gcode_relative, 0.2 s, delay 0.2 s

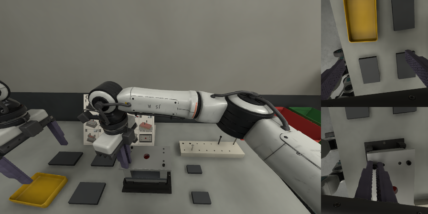R 388 119 160, 0 0 -100, 96 -29 0, 9. L 393 394 179, 0 0 -100, 100 -4 0, 128. Base. Camera 160 -1 527, 86 -1 -51, -1 -100 0

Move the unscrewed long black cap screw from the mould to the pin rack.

T1 G91 G1 X-0.1 Y0.1 Z5.2 A0.0 B0.0 C0.0 S0.0
